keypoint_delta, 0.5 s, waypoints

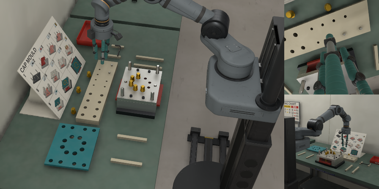R -148 1145 1420, -4 100 0, -24 -1 97, 37. Base. Camera 1304, 3 70 72, 100 -4 0

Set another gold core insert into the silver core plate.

R440566527478500506512498510 B500500500
